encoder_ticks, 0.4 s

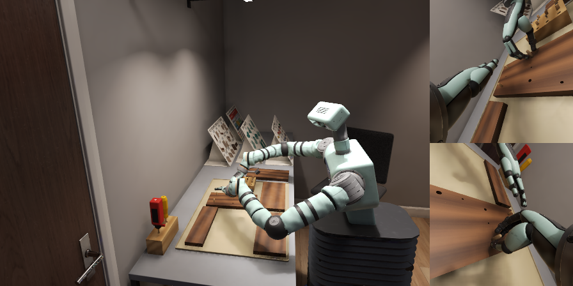R joints 70 57 -54 99 86 -61 28, 595 -119 43, 6 6 -100, 71 70 8, 17, tips 13 25 105, 20 53 105, 6 54 105. L joints 68 36 -44 91 71 -61 26, 624 9 55, 19 -20 -96, -65 71 -27, 24, tips 46 -88 62, 22 -120 81, 3 -129 86. Torso joints 159. Base. Camera 349 1390 821, 21 -93 -31, -98 -21 -4
2850,2692,1437,3176,3024,1358,2365,17,13,25,105,20,53,105,6,54,105,2820,2461,1548,3081,2851,1358,2346,24,46,-88,62,22,-120,81,3,-129,86,159,0,0,2048

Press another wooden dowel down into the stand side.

2866,2702,1441,3183,3042,1341,2377,17,13,25,105,20,53,106,6,54,105,2820,2461,1548,3081,2851,1358,2347,25,46,-88,62,22,-120,81,3,-129,86,159,0,0,2048
